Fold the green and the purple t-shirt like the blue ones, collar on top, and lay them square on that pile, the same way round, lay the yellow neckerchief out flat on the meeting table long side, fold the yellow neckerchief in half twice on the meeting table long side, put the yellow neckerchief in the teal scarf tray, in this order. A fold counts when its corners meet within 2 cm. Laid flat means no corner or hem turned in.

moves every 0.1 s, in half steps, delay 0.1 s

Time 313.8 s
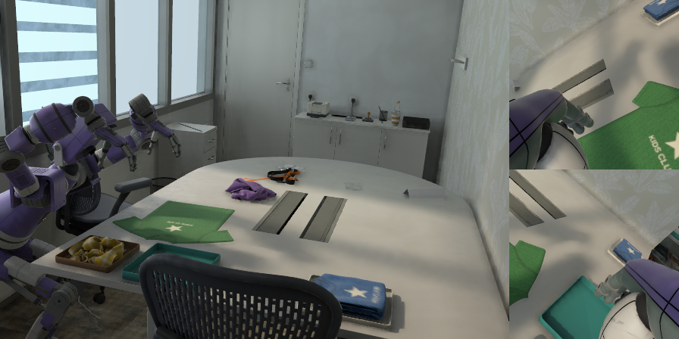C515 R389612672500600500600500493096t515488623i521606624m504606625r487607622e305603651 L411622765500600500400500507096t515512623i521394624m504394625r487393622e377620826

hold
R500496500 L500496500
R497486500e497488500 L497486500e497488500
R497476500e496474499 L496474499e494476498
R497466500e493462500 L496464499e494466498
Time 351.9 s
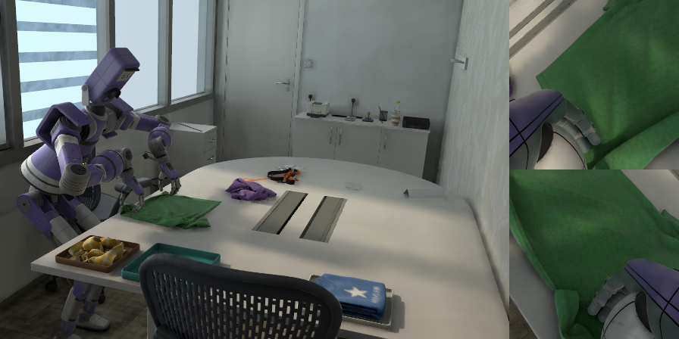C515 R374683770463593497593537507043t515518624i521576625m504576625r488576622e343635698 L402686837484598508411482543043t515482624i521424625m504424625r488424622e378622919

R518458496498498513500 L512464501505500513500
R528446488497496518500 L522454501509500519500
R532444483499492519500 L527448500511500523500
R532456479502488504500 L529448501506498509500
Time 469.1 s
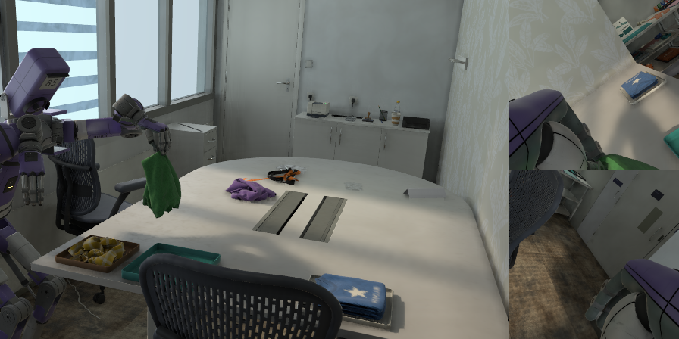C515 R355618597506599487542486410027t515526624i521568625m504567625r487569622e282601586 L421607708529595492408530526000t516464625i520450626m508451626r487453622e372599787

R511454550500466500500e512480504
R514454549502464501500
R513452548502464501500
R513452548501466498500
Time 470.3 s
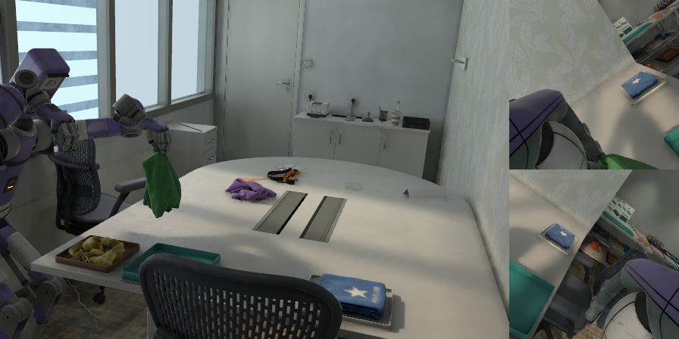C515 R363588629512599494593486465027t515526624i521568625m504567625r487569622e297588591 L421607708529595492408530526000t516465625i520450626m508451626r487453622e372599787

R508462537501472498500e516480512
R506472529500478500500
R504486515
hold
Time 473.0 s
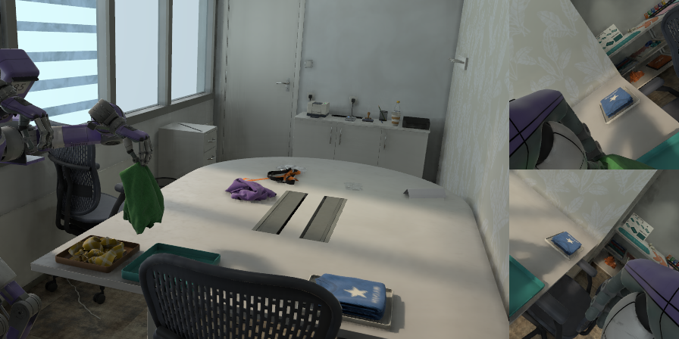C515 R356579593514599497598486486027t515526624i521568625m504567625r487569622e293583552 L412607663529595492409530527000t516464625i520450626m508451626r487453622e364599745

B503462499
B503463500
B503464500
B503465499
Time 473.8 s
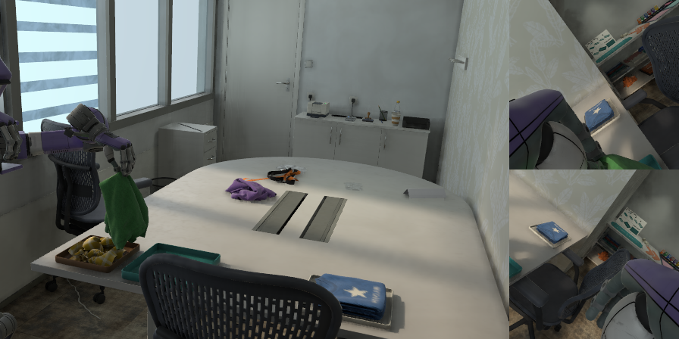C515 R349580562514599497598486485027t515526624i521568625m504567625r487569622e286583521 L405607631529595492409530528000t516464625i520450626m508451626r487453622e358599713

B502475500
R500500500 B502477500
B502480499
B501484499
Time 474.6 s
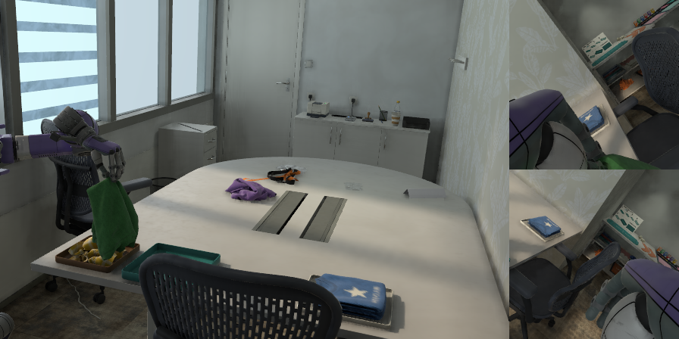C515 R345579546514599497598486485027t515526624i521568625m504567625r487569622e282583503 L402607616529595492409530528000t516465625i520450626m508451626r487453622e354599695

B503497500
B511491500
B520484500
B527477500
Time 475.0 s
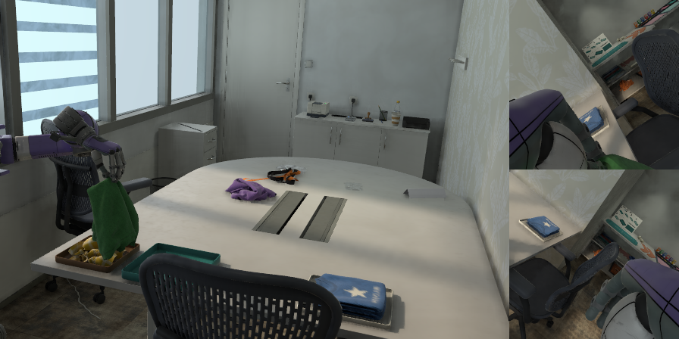C515 R347579544514599497598486485027t515526624i521568625m504567625r487569622e283583501 L403606613530595491409531527000t516465625i520450626m508451626r487453622e355599693

B533472500
B537468501
B538468501
B538468500
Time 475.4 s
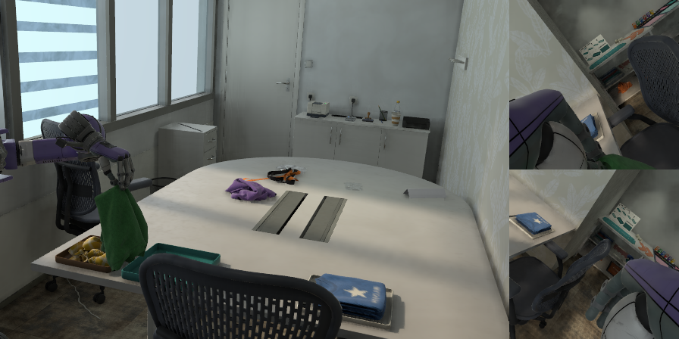C515 R356579529514599497598486485027t515526624i521568625m504567625r487569622e293583486 L413607598529595492409530527000t516465625i520450626m508451626r487453622e365599678

B534471500
B530474500
B523480500
B515487500
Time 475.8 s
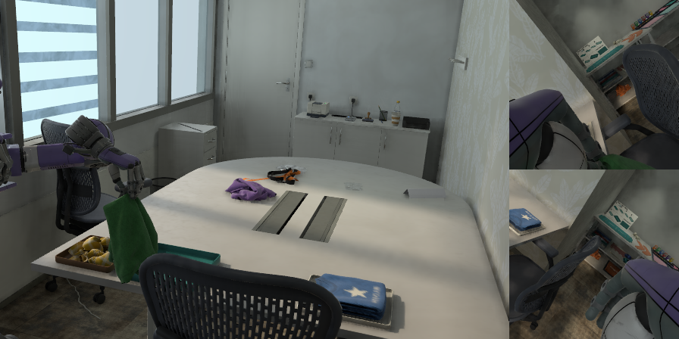C515 R369580510513599497598486485027t515526624i521568625m504567625r487569622e304583469 L425607579529595492409530528000t516465625i520450626m508451626r487453622e376599661

B507494500
B507499500
B517501500
B532501500
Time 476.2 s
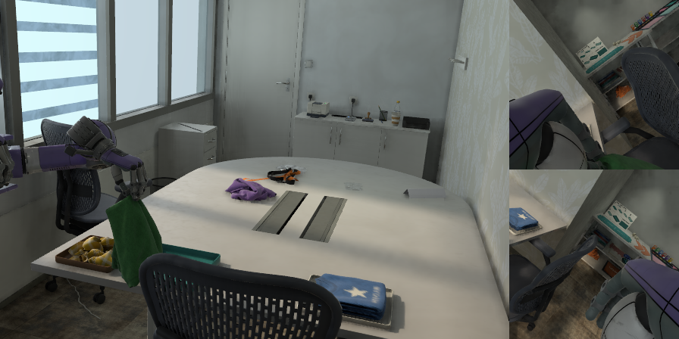C515 R371579507514599497598486485027t515526624i521568625m504567625r487569622e308583464 L428606576530595492409531527000t516465625i520450626m508451626r487453622e380599656

B546500501
B555500501
B558500500
B557499500
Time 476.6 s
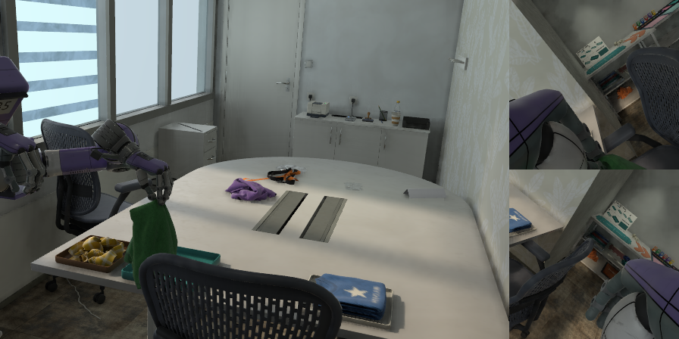C515 R389579502514599497598486486027t515526624i521568625m504567625r487569622e326583459 L445607571529595492409530527000t516465625i520450626m508451626r487453622e397599651

B553499500
B543500500
B533500500
B517500501
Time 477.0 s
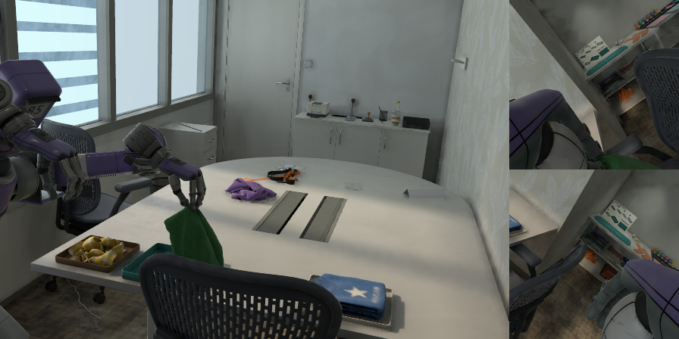C515 R414580494513599497598487486027t515526624i521568625m504567625r487569622e348583452 L470607564529595492409530527000t516465625i520450626m508451626r487453622e420599644

hold
hold
hold
hold
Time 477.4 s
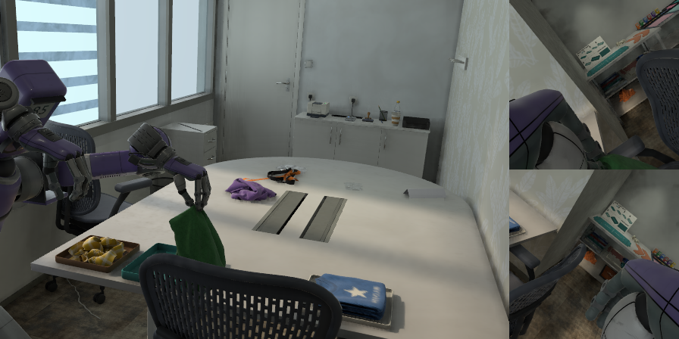C515 R415579494514599497598486486027t515526624i521568625m504567625r487569622e352583451 L471607564529595492409531527000t516465625i520450626m508451626r487453622e424599643

hold
hold
hold
hold
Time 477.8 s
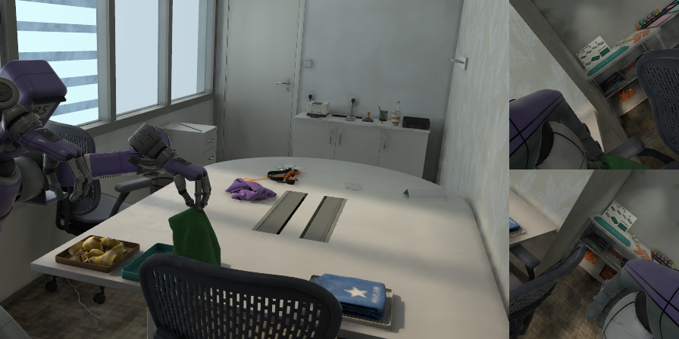C515 R415579494514599497598486486027t515526624i521568625m504567625r487569622e352583451 L472607564529595492409530527000t516465625i520450626m508451626r487453622e423599643

hold
hold
hold
hold
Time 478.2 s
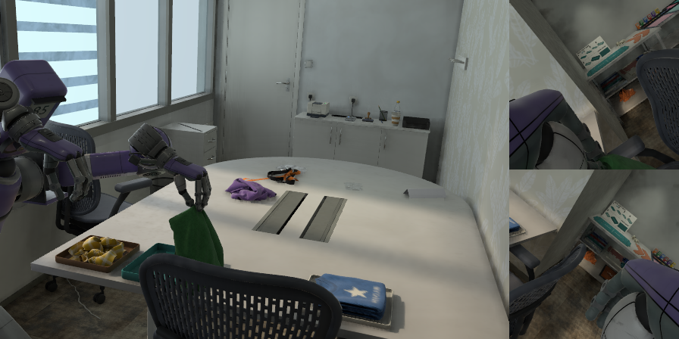C515 R415579494514599497598486486027t515526624i521568625m504567625r487569622e352583451 L472607564529595492409530527000t516465625i520450626m508451626r487453622e424599643

hold
hold
hold
hold
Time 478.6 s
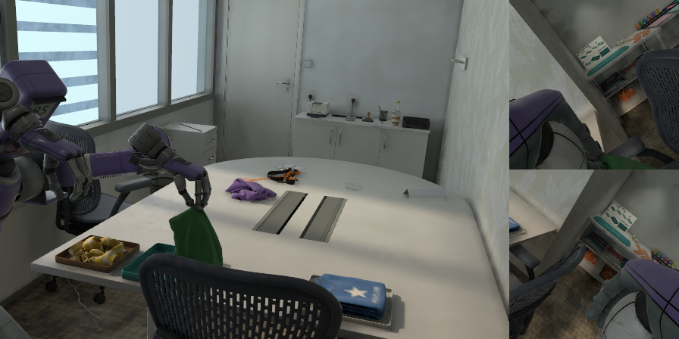C515 R415579494514599497598486486027t515526624i521568625m504567625r487569622e352583451 L472607564529595492409530527000t516465625i520450626m508451626r487453622e424599643

hold
hold
hold
hold
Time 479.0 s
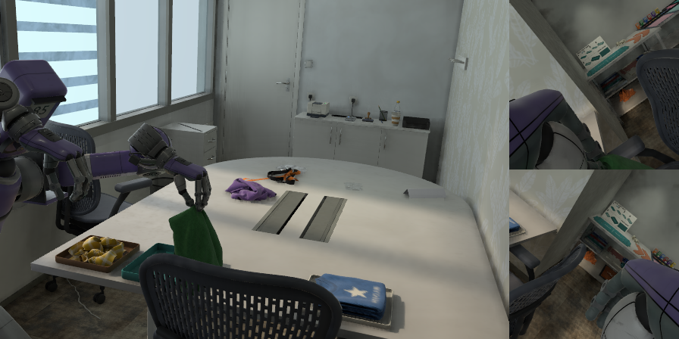C515 R415579494514599497598486486027t515526624i521568625m504567625r487569622e352583451 L472607564529595492409530527000t516465625i520450626m508451626r487453622e424599643

hold
hold
hold
hold
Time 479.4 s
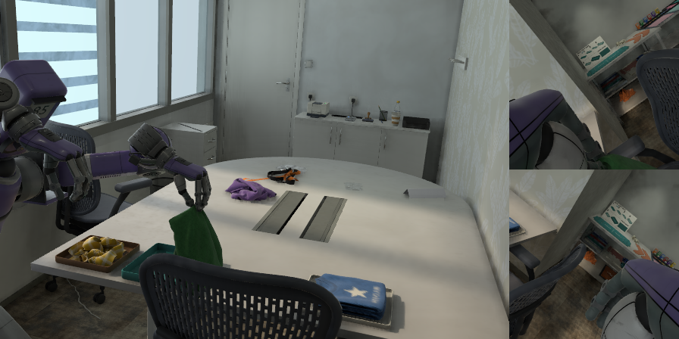C515 R415579494514599497598486486027t515526624i521568625m504567625r487569622e352583451 L472607564529595492409530527000t516465625i520450626m508451626r487453622e424599643

hold
hold
hold
hold
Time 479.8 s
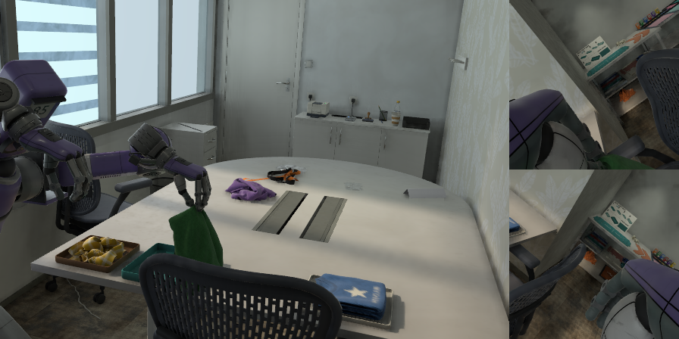C515 R415579494514599497598486486027t515526624i521568625m504567625r487569622e352583451 L472607564529595492409530527000t516465625i520450626m508451626r487453622e424599643

hold
hold
hold
hold
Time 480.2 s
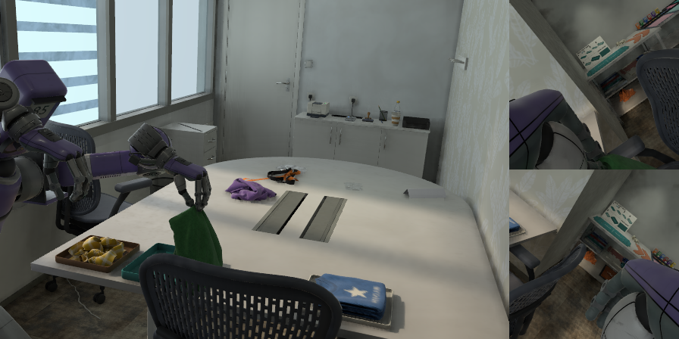C515 R415579494514599497598486486027t515526624i521568625m504567625r487569622e352583451 L472607564529595492409530527000t516465625i520450626m508451626r487453622e424599643

hold
hold
hold
hold
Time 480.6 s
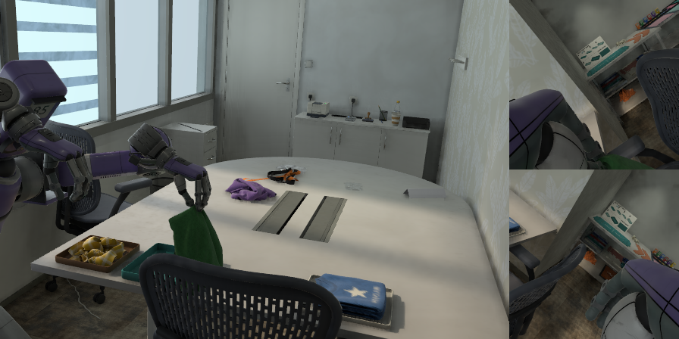C515 R415579494514599497598486486027t515526624i521568625m504567625r487569622e352583451 L472607564529595492409530527000t516465625i520450626m508451626r487453622e424599643

hold
hold
hold
hold
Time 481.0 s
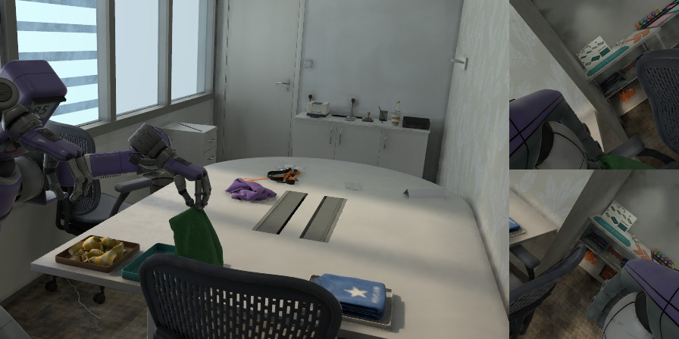C515 R415579494514599497598486486027t515526624i521568625m504567625r487569622e352583451 L472607564529595492409530527000t516465625i520450626m508451626r487453622e424599643

hold
hold
hold
hold
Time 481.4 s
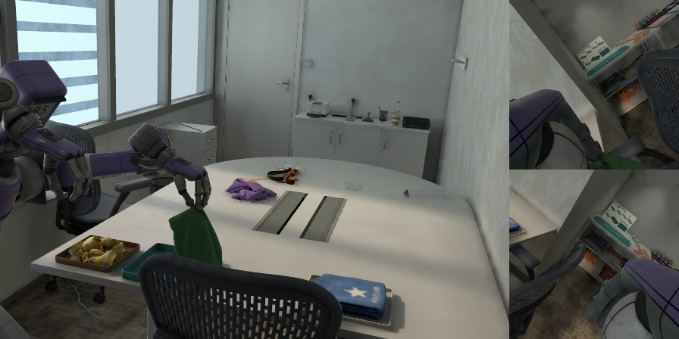C515 R415579494514599497598486486027t515526624i521568625m504567625r487569622e352583451 L472607564529595492409530527000t516465625i520450626m508451626r487453622e424599643

hold
hold
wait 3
L500500503
R504498508500496500500 L501500516
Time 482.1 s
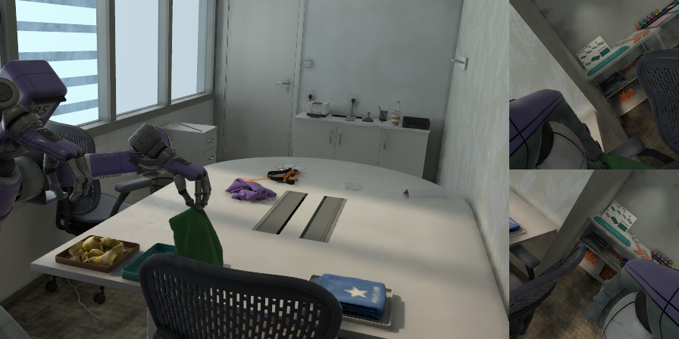C515 R415579494514599497598486486027t515526624i521568625m504567625r487569622e352583451 L472607564529595492409530527000t516465625i520450626m508451626r487453622e424599643

R508498516500490500500 L501500530500498500500
R511498523501486498500 L505502548
R513498526501482498500 L507502559500498500500
R516496529501480498500 L510500566498496499500
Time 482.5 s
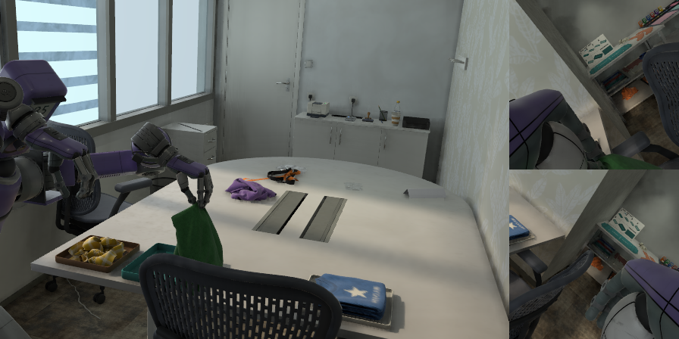C515 R417579498514599499599486494027t515526624i521568625m504567625r487569622e354583452 L473607572530595492408531526000t516465625i520450626m508451626r487453622e421600648

R517494532501480498500 L509500567
R518494530500480497500 L507500566501496498500
R518496530500480497500 L507498566501496498500e466496545
R516496529501480498500 L507498563500496500500
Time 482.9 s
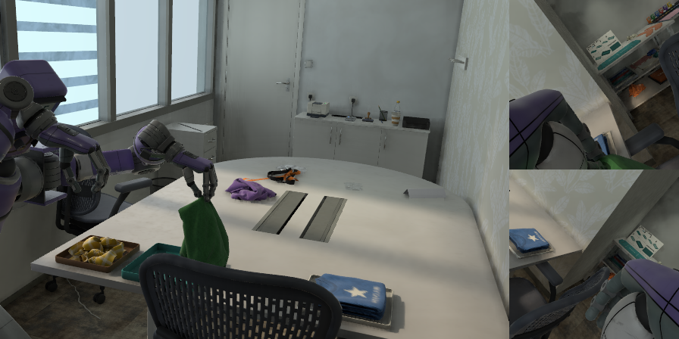C515 R421578505516599501598484509027t515526624i521568625m504567625r487569622e358583454 L475607586531595493408532523000t516465625i520450626m508451626r487453622e415602659

R518496530501480498500 L507500566500496500500
R518496527501482498500 L508502565500496500500
R516496529502480497500 L510502566
R516496529502480497500 L507502566500496497500
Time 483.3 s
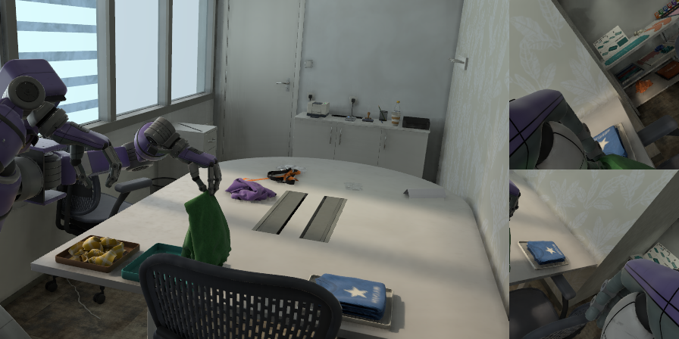C515 R425577510516599504596483522027t515526624i521568625m504567625r487569622e363583456 L476607599531595493408532521000t516464625i520450626m508451626r487453622e407602668

R516496529501480498500 L507500566
R518494527501480498500 L508498565500496500500
R519494528501480498500 L508498565500496500500
R518496527501480498500 L508498562
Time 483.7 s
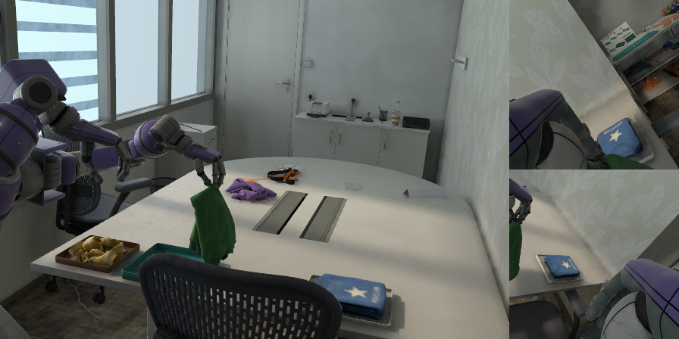C515 R429576517517598508591481538027t515526624i521568625m504567625r487569622e367584459 L478607615532594494407533518000t516464625i520450626m508451626r487453622e399602676

R516496529500480497500 L505498562498496499500
R517496532500480497500 L504500564
R516496529501482498500 L505502562501496498500
R514498522501486498500 L505502552
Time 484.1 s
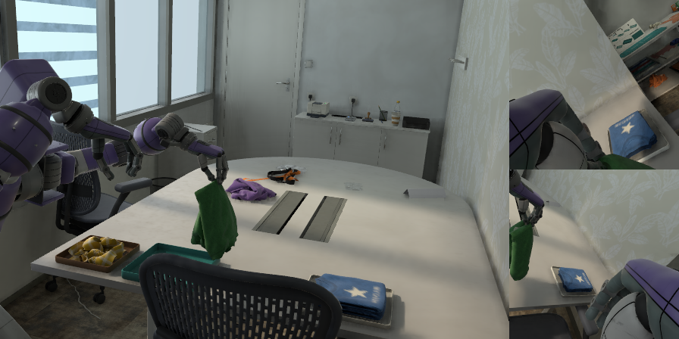C515 R433575524517598510584480551027t515526624i521568625m504567625r487569622e373584463 L480607629533594494407534516000t516464625i520450626m508451626r487453622e391602681

R510498517501488498500 L503500537500498500500
L501498520
hold
R500500500 L502500501
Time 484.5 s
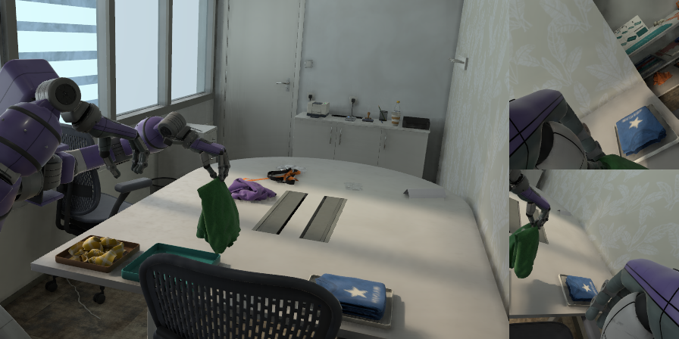C515 R435574527517598512580479557027t515526624i521568625m504567625r487569622e376585465 L480607636534594495407534515000t516464625i520450626m508451626r487453622e387602683

hold
hold
hold
B505501499
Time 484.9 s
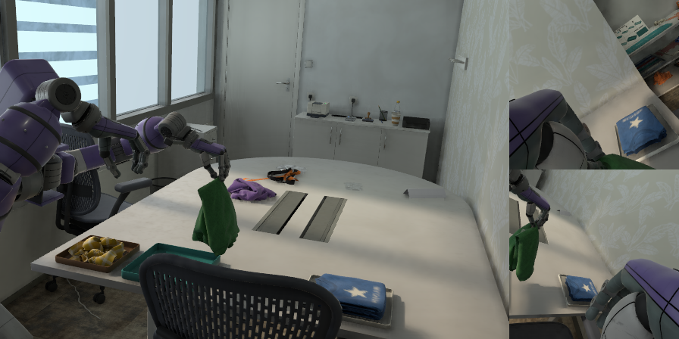C515 R435574527517598512580479557027t515526624i521568625m504567625r487569622e376585465 L481607636533594495407534515000t516464625i520450626m508451626r487453622e387602683

B515502496
L503502500 B527504493
L507504497500500500500 B539506490
B550508487
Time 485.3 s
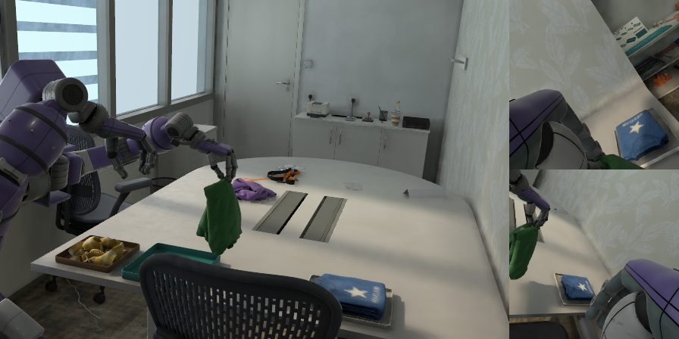C515 R442574524518598512581479555027t515526624i521568625m504567625r487569622e380585464 L489607632534594495407534516000t516464625i520450626m508451626r487453622e394602682

B557509486
B560509485
B561509484
B560509484
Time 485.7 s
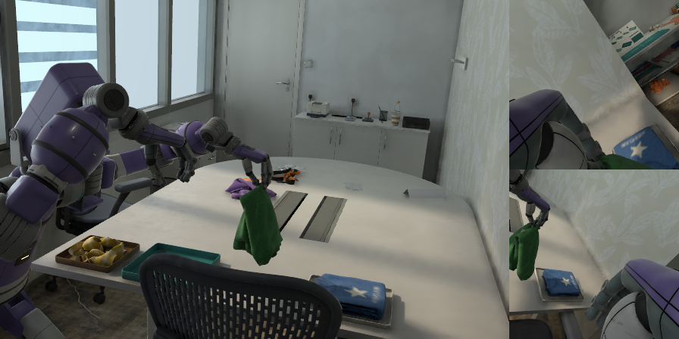C515 R462574517518598511583479552027t515526624i521568625m504567625r487569622e400585458 L514607623534594493408534519000t516464625i520450626m508451626r487453622e423602675

B557509486
B552508487
B544507489
B533505491
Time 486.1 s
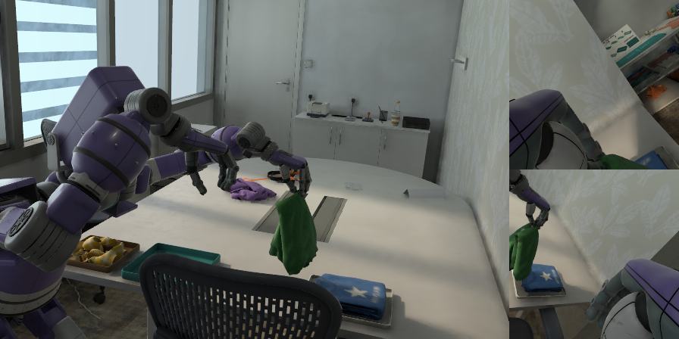C515 R485574506518598510585479549027t515526624i521568625m504567625r487569622e420585451 L541608610533594492409534524000t516464625i520450626m508451626r487453622e452602667

B521503494
hold
hold
hold
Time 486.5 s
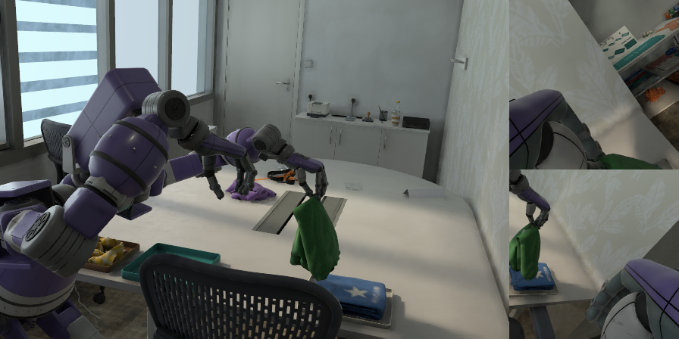C515 R494575502518598510586479547027t515526624i521568625m504567625r487569622e428585447 L552608604533594491409534525000t516464625i520450626m508451626r487453622e465602663

hold
hold
hold
hold
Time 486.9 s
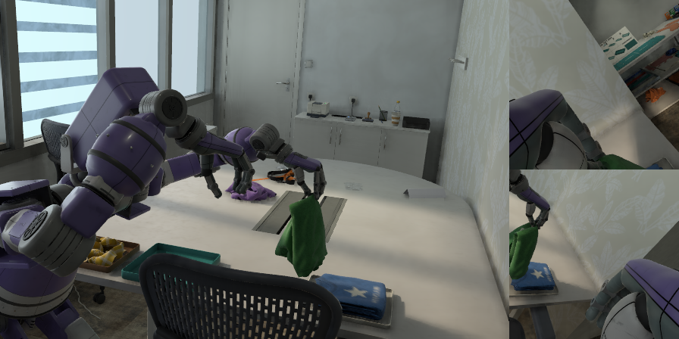C515 R494574502518598510586479547027t515526624i521568625m504567625r487569622e427585447 L551607605533594491409534525000t516464625i520450626m508451626r487453622e464602663

hold
hold
hold
hold
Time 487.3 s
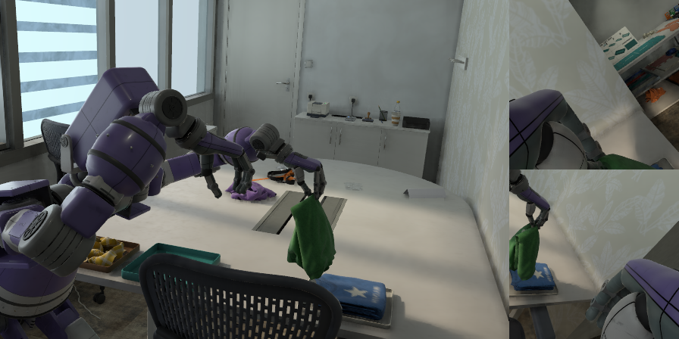C515 R494574502518598510586479547027t515526624i521568625m504567625r487569622e427585447 L552607605533594491409534525000t516464625i520450626m508451626r487453622e464602663

hold
hold
hold
hold
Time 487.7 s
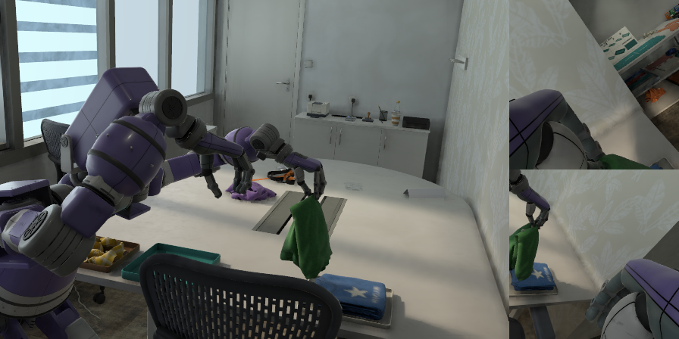C515 R494574502518598510586479547027t515526624i521568625m504567625r487569622e428585447 L552607605533594491410534525000t516464625i520450626m508451626r487453622e464602663

hold
hold
hold
hold
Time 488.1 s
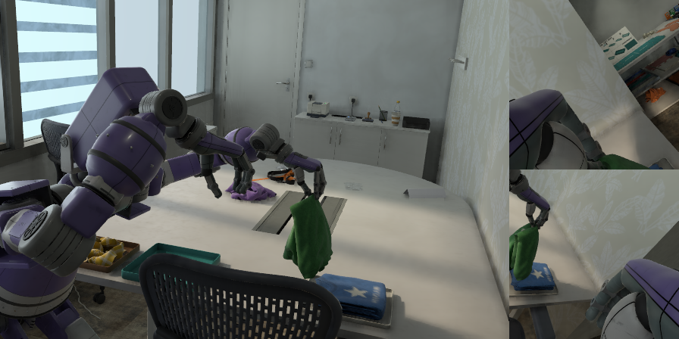C515 R494574502518598510586479547027t515526624i521568625m504567625r487569622e428585447 L551607605533594491410534525000t516464625i520450626m508451626r487453622e464602663

hold
hold
hold
hold
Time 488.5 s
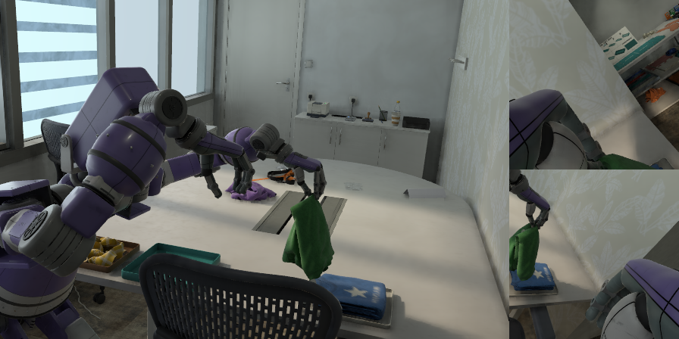C515 R494574502518598510586479547027t515526624i521568625m504567625r487569622e428585447 L552607605533594491410534525000t516465625i520450626m508451626r487453622e464602663

hold
hold
hold
hold
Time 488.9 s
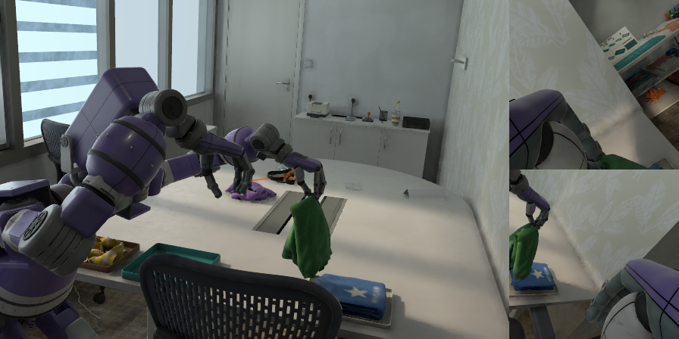C515 R494574502518598510586479547027t515526624i521568625m504567625r487569622e428585447 L551607605533594491410534525000t516465625i520450626m508451626r487453622e464602663

hold
hold
hold
hold
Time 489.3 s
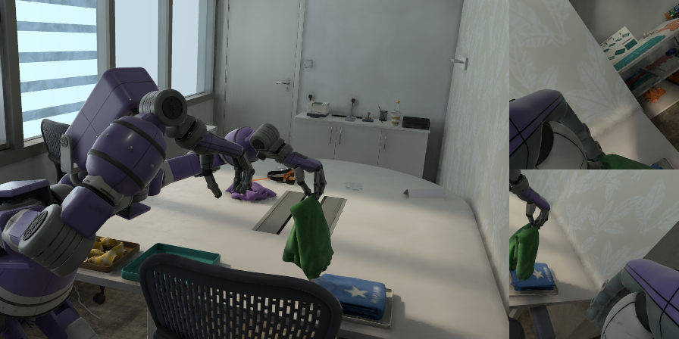C515 R494574502518598510586479547027t515526624i521568625m504567625r487569622e428585447 L552607605533594491410534525000t516465625i520450626m508451626r487453622e464602663

hold
hold
hold
hold
